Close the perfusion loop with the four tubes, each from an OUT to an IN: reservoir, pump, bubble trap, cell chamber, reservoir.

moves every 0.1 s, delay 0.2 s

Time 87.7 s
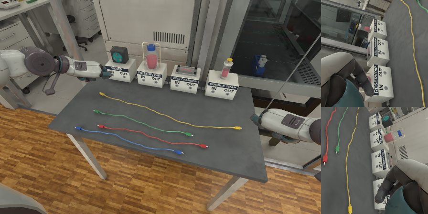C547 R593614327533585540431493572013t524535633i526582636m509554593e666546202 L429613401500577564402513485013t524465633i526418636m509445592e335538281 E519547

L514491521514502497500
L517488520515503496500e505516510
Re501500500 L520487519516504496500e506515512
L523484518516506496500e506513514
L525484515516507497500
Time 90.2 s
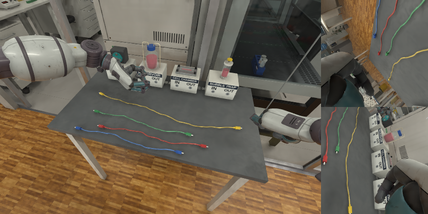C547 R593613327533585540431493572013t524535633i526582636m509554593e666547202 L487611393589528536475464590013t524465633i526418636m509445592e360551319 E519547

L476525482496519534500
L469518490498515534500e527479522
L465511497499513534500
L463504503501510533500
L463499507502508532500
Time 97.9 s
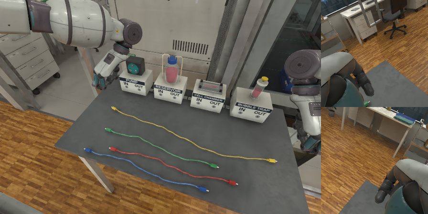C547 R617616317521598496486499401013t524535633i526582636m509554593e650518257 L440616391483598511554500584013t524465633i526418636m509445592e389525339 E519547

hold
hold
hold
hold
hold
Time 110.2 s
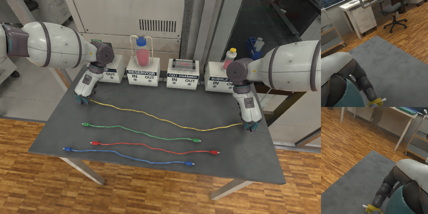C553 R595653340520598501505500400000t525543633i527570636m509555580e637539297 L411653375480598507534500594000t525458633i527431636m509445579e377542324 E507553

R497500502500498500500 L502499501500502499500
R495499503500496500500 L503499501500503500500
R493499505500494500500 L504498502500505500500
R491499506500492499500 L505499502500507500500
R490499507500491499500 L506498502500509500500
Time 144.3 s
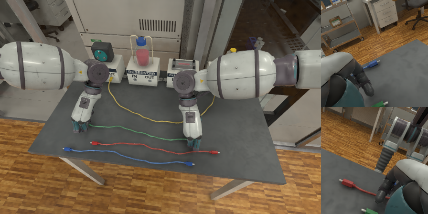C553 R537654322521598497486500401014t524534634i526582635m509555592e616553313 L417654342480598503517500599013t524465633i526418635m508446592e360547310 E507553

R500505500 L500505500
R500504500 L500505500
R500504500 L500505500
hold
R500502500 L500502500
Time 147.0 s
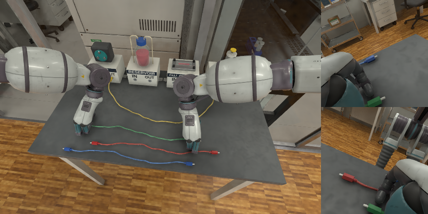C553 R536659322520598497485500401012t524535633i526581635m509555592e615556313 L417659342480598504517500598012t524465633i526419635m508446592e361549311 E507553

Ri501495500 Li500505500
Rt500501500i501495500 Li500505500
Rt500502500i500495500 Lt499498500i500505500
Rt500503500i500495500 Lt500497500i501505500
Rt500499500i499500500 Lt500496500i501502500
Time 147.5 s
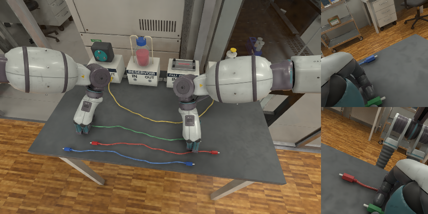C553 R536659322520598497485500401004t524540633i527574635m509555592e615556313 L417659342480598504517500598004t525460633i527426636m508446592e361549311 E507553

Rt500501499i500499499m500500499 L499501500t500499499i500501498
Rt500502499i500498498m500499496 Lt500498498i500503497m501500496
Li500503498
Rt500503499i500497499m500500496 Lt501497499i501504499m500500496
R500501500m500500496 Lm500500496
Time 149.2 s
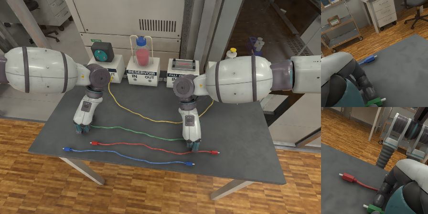C553 R536659322520598497485500401002t524541632i527571635m509555582e615556313 L417659342480598504517500598001t524459632i527430635m509445582e361549311 E507553

R499497500t501504500m500500502 L501497500t501496499
R499495500 L501496500
R499494500 L502494500
R498493500t500503499i501496499 L502493500
R498493501t500504498i501495498 L502493500
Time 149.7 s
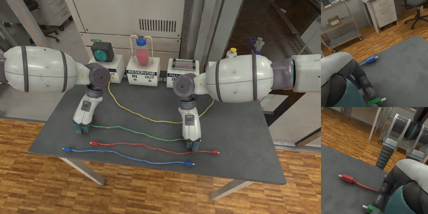C553 R536657322520598497485500401000t525543633i527570635m509554586e615556313 L417658341480598504517500598001t524459633i527429636m509446586e361549311 E507553

R498493501t500505498i501494498m500501498 L501493499t500497499i501504498
R498493501t500504498m500500496 L501493499t500496499i501505498m500500497
R499494500 L501494499m500500496
R499496500i501495497m500500496 L501496500
Lm500500497
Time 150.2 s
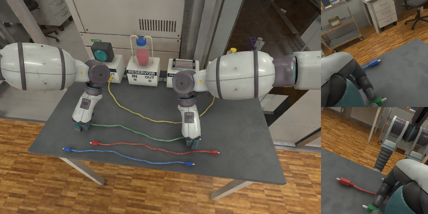C553 R535654322520598497485500401000t524543633i527570636m509555583e615554313 L418654341480598504517500598000t525458633i527431635m509446584e361547310 E507553

hold
R500500500m500501498 L500500500m500499497
hold
hold
R500499501500499500500 L501500501
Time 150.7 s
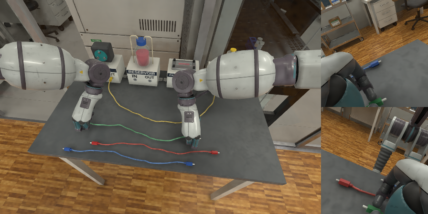C553 R535653322520598497485500401000t524542633i527569636m509555579e615553313 L418653341480598504517500598000t525458633i527431635m509445580e360547310 E507553

R500499502500498500500 L502499501500501500500
R500498503500497501500 L504498503500503500500
R500498504501495501500 L506497504500505500500
R500497507502493501500 L508496505500506500500
R500496508503492501500 L510496506500507500500
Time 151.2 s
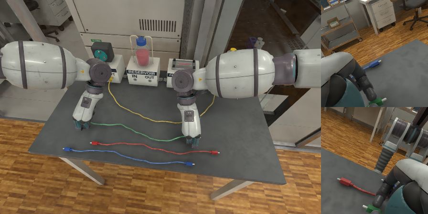C553 R535652323519598498488500401000t524542633i527569636m509556579e615553314 L419653342480598504520500598000t525458633i527431635m509445579e361547311 E507553

R500495509503491502500 L511496507500509500500
R500495510503491502500 L512496508500510500500
R501495510503490502500 L512495508500510500500
R501495510503490502500 L512496508500510500500
R501495510503490502500 L512496508500510500500
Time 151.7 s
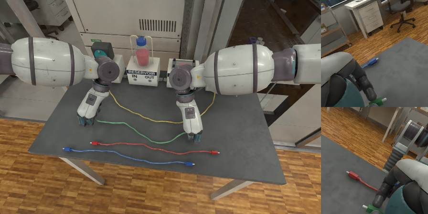C553 R535650328516599505503505400000t524542633i527569636m509556579e613551315 L424650346481598507534500594000t525458633i527431635m509445579e366546315 E507553

R500496510503490502500 L511496508500510500500e512495511
R500497510503490502500e498493502 L511496508500510500500
R500498509503490502500 L511497507499510500500
R501497510504490502500 L510496508500509500500
R501498509503490502500 L510498508500510500500
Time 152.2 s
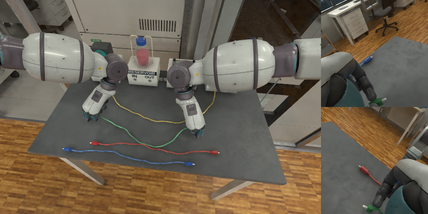C553 R535648333511599513520510403000t524542633i527569636m509556579e612548316 L430648350482598510550501587000t525458633i527431635m509445579e372544320 E507553

R502497509503490502500 L509498508500510500500
R501497509503489502500 L510497508500510500500
R501498509503489502500 L509498508500510500500
R501499509503490502500 L509498507500510500500
R501498509503490503500 L509498507500510499500
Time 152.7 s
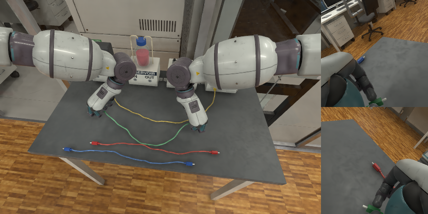C553 R535647338505598519536516408000t524542633i527569636m509556579e612545316 L435647354484598512563501578000t525458633i527431635m509445579e377543324 E507553

R501498509503490503500 L510499507500510499500
R502498509504490502500 L509499508500510500500
R502499509504490502500 L508499507500509500500
R501499509503490502500 L508499507500509500500
R501499509503490502500 L508499507500510500500
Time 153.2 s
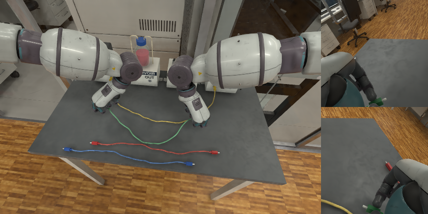C553 R536646343496597525552523418000t524542633i527569636m509556579e614543315 L440646358487598514577501564000t525458633i527431635m509445579e381542327 E507553

R501500509503490502500e502494499 L508499507500510500500
R502500509503490502500 L508499508500510500500
R501499509503490502500 L509499508500510500500
R501499509503490503500 L509499508500510500500
R502499510503490503500 L508499508500510500500e507494504
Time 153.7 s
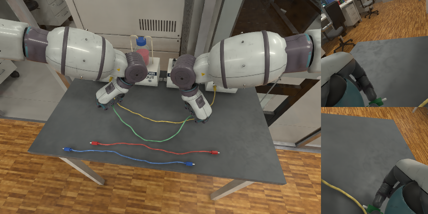C553 R536646348487595528565529430000t524542633i527569636m509556579e615541314 L444646362490598515587501550000t525458633i527431635m509445579e385541329 E507553

R502499510504490502500 L508499509500510499500
R501499510504490502500 L508499509500510499500
R501500510503490502500 L508500509500510500500
R502500511503490502500 L508500510500510500500
R503500512503490503500 L509499511500510500500
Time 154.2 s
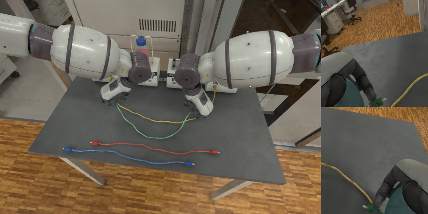C553 R536646353479593530574535443000t524542633i527569636m509556579e617540313 L448646366493598516593501535000t525458633i527431635m509445579e388539332 E507553

R503500512503490503500 L509499510500509500500
R503500512503490502500 L510499510501509500500
R502500512504490502500 L510499511501510500500
R502500513504490502500 L509500512500510499500
R502500514503490503500i501494497 L509500512500510499500
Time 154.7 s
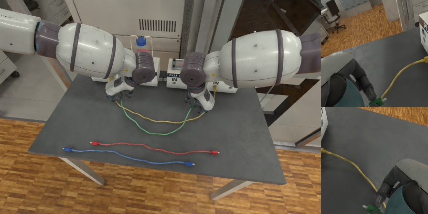C553 R537646359469590529582541460000t524542633i527569636m509556579e620539311 L453645371496598517598501517000t525458633i527431635m509445579e392538333 E507553

R503500515503490503500t500504499i501495497e505497496 L509500512500510500500
R503501515503490502500 L510500513500510500500
R503501515504490502500 L510500514500510500500
R503501516504491502500 L509501513500509499500
R503500515503491502500t500505498 L508501513500508500500
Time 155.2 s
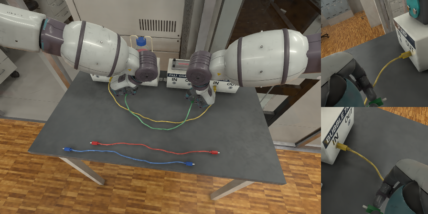C553 R538646366461588528586546476000t524542633i527569636m509556579e623538309 L458645377499599517600501501000t525458633i527431635m509445579e395537335 E507553

R502500513502493502500t500504499 L507500512500507500500t500495497e507495503
R501500511502494502500 L507500510501506500500t500495498
R502500508 L505500507501504499500
R501500505501498501500 L503500504
L501500502500501500500
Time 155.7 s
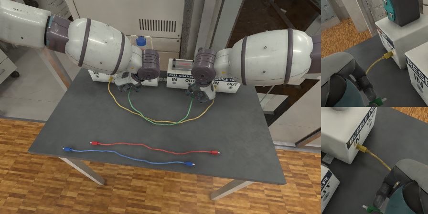C553 R538646373454585526587549491000t524543634i527569636m509556579e625539307 L462646384502599517599501487000t525458633i527431636m509445579e399535336 E507553

R500500500 L500500500
hold
hold
hold
R500500501 L500500501
R499501502 L500500502
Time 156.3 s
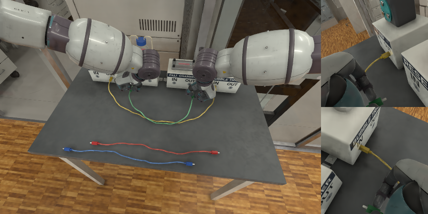C553 R539646374453585526586550492000t524543634i527569636m509556579e626539307 L463646384502599517599500486000t525458633i527431636m509445579e399535337 E507553

R499501504 L501501503
R499502505 L501502505
R499502508 L501502507
R498503510 L501503508
R497503512499501500500 L501503509
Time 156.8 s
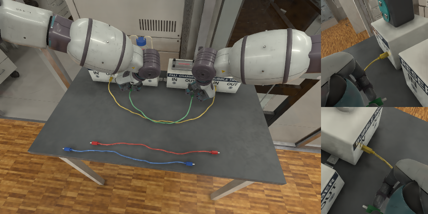C553 R538646375453585526586550492000t524543634i527569636m509556579e625539307 L463646386502599517599500486000t525458633i527431636m509445579e400536337 E507553

R497503512 L501503510500499499500
R498503513 L501503511
R499503513500501500500e492500506 L501504511
R499503513 L502504511
R499502513 L502503511
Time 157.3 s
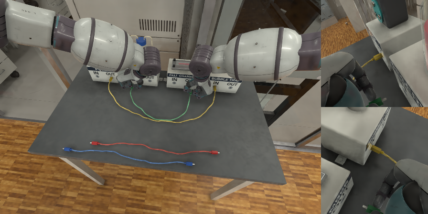C553 R537648382454585525586550491000t524543634i527569636m509556579e621541310 L464648391503599516599499487000t525458633i527431636m509445579e402537338 E507553

R499502512 L501502511500500500500
R500502511 L500502510
R500502510 L500501509
R500501507 L501501507
R500500505
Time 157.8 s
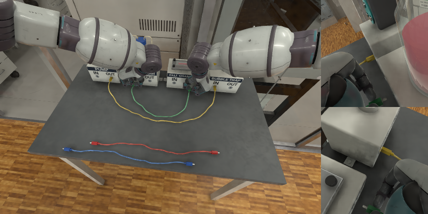C553 R537649388454585525586550490000t524543634i527569636m509556579e618542312 L464649396503599516599499487000t525458633i527431636m509445579e404538339 E507553

R500500503 L501500502
hold
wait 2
L500500501
L500500502500500501500
L500500503
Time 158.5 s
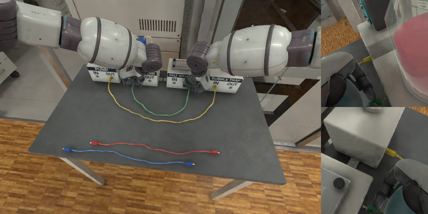C553 R537649390454585525586550490000t524543634i527569636m509556579e617542313 L465649398503599516599499487000t525458633i527431636m509445579e405539339 E507553

hold
L500500502
L500500502
hold
L500500501
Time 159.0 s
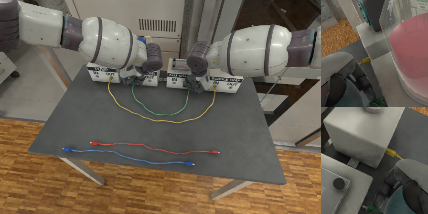C553 R537649390454585525586550490000t524543634i527569636m509556579e617542313 L465649399502599516599500487000t525458633i527431636m509445579e406539339 E507553

L500500501
L500500502
hold
hold
L501500501
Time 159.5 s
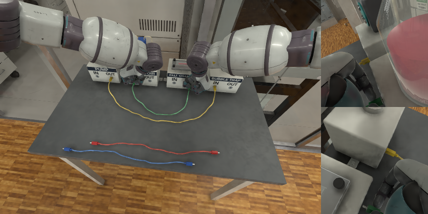C553 R537649390454585525586550490000t524543634i527569636m509556579e617542313 L465649400502599516599500487000t525458633i527431636m509445579e406539339 E507553

L501500502
hold
L500500502t501494497
L500500502t501493497i501505498
Lt501492496i501506497
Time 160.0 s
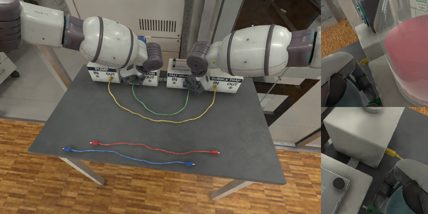C553 R537649390454585526586550490000t524543634i527569636m509556579e617542313 L465649400502599516599500487000t524457633i527431636m509445579e407539340 E507553

L500500500i501507497
Lt502491496i502508496
hold
Li501508496
hold
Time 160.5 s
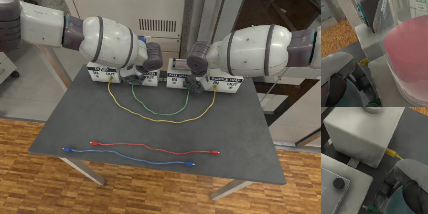C553 R537649390454585525586550490000t524543634i527569636m509556579e617542313 L465649400502599516599500487000t524457633i528430636m509445579e406539339 E507553

hold
Lt501493497i501506497
Lt501496498i501504498m500499499
L501500501
L501501501499500500500
L501501502
Lt501494497i501505497
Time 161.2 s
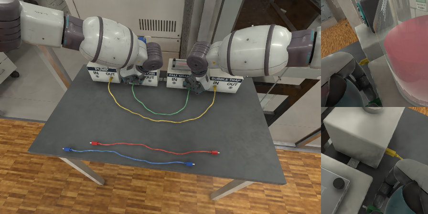C553 R537649390454585526586550490000t524543634i527569636m509556579e617542313 L465649401502599516599500487000t524457633i527430636m509444578e407539340 E507553

L501500503t501493497i501506497
Lt501492496i501507496
Lt502492496i501508496
L501501503t502491495i502509495
hold
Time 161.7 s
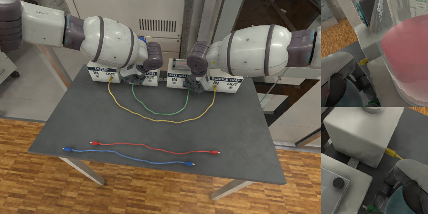C553 R537649390454585526586550490000t524543634i527569636m509556579e617542313 L465649401502599516599500487000t524457633i527430636m509444578e407539340 E507553

L501501503
L501500504
hold
L501500504
L501500504
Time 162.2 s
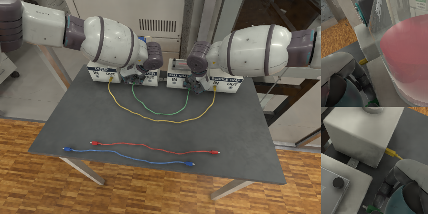C553 R537649390454585526586550490000t524543634i527569636m509556579e617542313 L465649401502599516599500487000t524457633i528430636m509444578e407540340 E507553

L501500505
L501501505
L501501505
hold
L501500505
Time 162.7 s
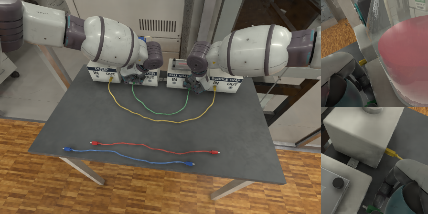C553 R537649390454585526586550490000t524543634i527569636m509556579e617542313 L465649402502599516599500487000t523457632i528430636m509444578e407540340 E507553

L501500505
hold
L501500504
hold
hold
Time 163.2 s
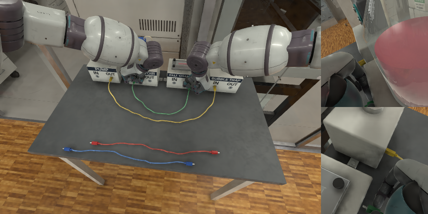C553 R537649390454585526586550490000t524543634i527569636m509556579e617542313 L465649403502599516599500487000t523457632i528430636m509444578e408540340 E507553

Lt504491496i501509496
L501500502
L501500501
L500500499
L500500498
L500500498t503492496i502507496
L500500498t502495498i501504498
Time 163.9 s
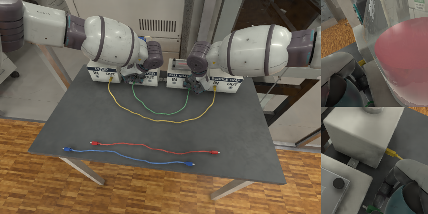C553 R537649390454585526586550490000t524543634i527569636m509556579e617542313 L465649403502599516599500487000t524457633i527431636m509444578e408540340 E507553

L500500497t501496498
Lt501495498
Lt500494497i500505497
Lt500493497i501506497
Lt500492496i501507496
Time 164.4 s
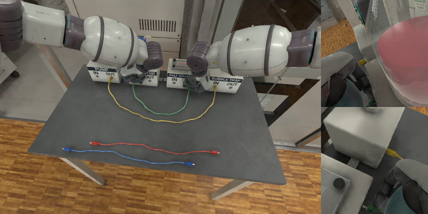C553 R537649390454585525586550490000t524543634i527569636m509556579e617542313 L465649402502599516599500487000t526457633i527431636m509444578e407539340 E507553

Lt500491496i501508496
Lt500490495
Li502509495
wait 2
L500500499t500495498i501505498
L500500500t499500500i499500500
Lt500501500
Lt500501500i500499500
L500500500t500501500i500499500
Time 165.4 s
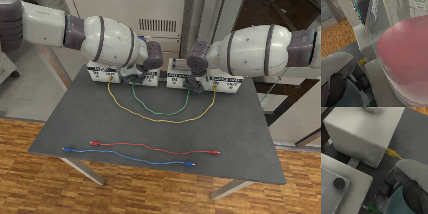C553 R537649390454585525586550490000t524543634i527569636m509556579e617542313 L465649402502599515599500487000t526457633i527431636m509444578e407540340 E507553

Lt500502500i500498500
Lt500505500i499494500m500500501
Lt499504500i499493499m500501506
Lt498502500m500503509
Lt499499500m500502509
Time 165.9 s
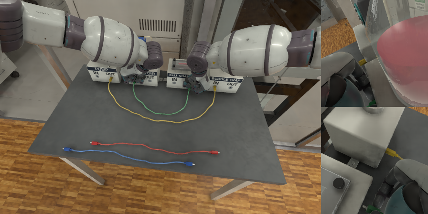C553 R537649390454585525586550490000t524543634i527569636m509556579e617542313 L465649402502599515599500487006t526461633i527426636m509444579e407540340 E507553

Lm500500507
Lt500501500i500499500m500499506
Lt499504500i499496500
hold
hold
